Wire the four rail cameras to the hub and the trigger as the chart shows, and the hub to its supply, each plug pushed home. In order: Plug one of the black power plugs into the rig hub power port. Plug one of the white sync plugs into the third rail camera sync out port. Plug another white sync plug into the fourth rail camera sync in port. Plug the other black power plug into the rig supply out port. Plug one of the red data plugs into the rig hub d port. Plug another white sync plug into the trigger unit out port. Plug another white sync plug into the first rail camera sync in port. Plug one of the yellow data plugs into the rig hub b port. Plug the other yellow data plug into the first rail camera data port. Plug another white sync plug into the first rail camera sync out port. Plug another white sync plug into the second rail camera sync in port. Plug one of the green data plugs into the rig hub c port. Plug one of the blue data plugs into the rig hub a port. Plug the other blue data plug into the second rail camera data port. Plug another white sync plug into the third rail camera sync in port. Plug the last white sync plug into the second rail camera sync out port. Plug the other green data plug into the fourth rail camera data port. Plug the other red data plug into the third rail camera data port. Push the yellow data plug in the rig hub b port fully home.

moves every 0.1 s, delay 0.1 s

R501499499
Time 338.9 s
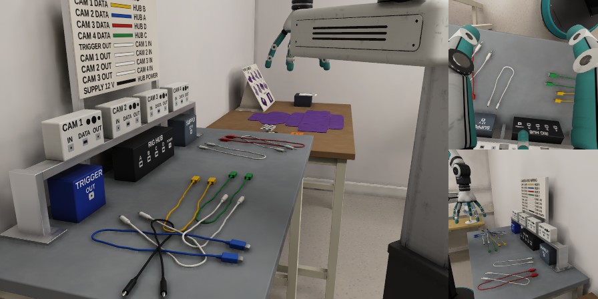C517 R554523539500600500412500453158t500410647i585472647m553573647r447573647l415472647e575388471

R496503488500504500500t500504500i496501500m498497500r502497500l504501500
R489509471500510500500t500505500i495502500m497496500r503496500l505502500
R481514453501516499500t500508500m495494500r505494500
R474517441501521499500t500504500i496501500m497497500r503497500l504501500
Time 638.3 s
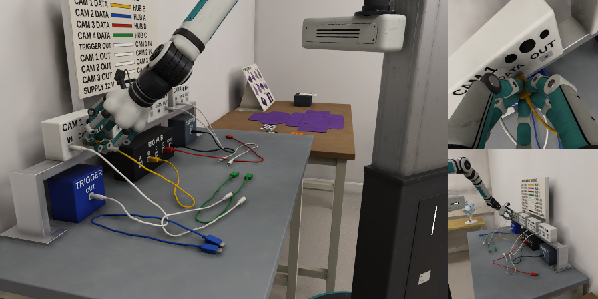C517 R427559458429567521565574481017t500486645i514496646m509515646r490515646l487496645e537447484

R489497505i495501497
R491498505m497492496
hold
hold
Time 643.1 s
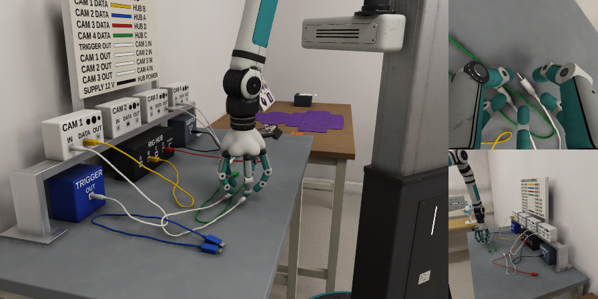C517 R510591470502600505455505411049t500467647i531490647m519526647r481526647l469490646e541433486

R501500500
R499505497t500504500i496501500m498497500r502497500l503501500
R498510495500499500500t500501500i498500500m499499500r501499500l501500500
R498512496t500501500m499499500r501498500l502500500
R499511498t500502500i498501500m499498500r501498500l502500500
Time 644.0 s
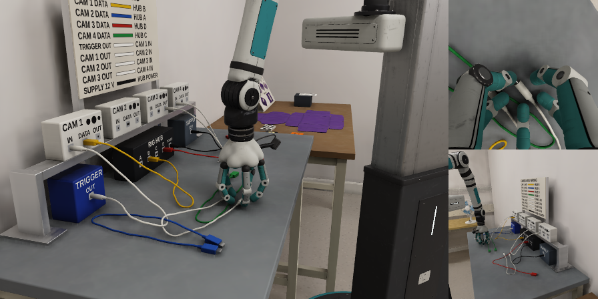C517 R509597468502600505456506410038t500473647i526492647m516522647r484522647l474491647e539439484

R501502502i498501499m499498499r501498499
R501502502t500501499i498501499m499498499r501498499l502500499
hold
Rt500501500
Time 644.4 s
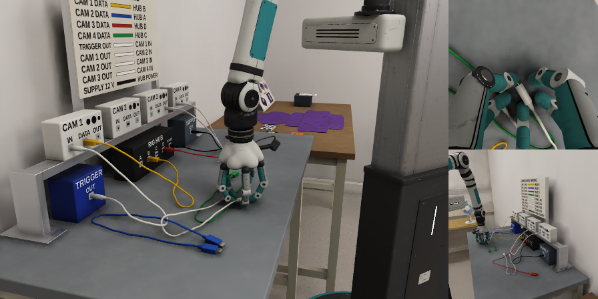C517 R509598468502600505456506410032t500476646i523493646m514519646r486519646l476492646e539440484

hold
hold
hold
R501499502t500502499i497501499m498498499r502498499l502501499
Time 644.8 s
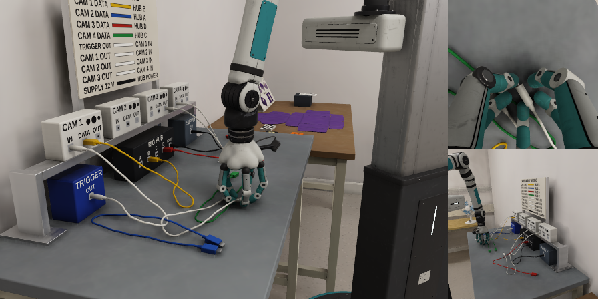C517 R509598469502600505456506410031t500476646i522493646m514518646r486519646l477492646e539440484

Rr502497499l503501499
R501499501t500502499i497501499m498498499
hold
Rl501501500
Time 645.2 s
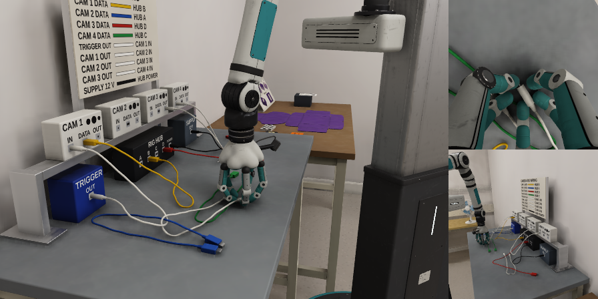C517 R509598469502600505456506410027t500478646i520494645m513517645r487517645l479493645e539440484

R501499501
Ri499500500m499499500
Rt500501500l501500500
hold
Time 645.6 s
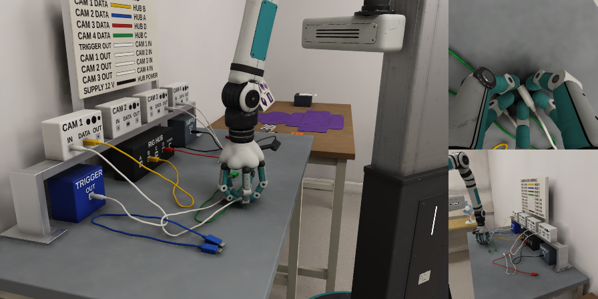C517 R509598469502600505456506410026t500479645i519494645m512517645r487516645l480494645e539440484

R501499500502500499500r501500500l499500500
R500499499504500498500i501500500
R500498499509500495500t500499500
R500498499513500493500i501500501m500500501l499499501
